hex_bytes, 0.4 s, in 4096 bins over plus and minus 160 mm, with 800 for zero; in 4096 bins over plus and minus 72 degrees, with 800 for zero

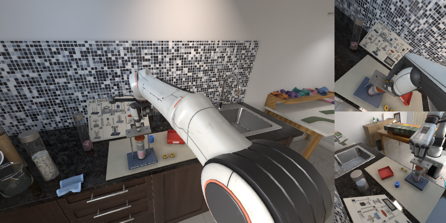R -146 390 588, 0 100 0, -33 0 94, 0, tips 22 54 176, 26 80 178, 9 63 89, -14 61 80, -31 60 72. Camera 618, 0 46 89, 100 0 0

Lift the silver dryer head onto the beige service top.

8037FD7B5800800800FF880F801800800800800800800800800800800800800800
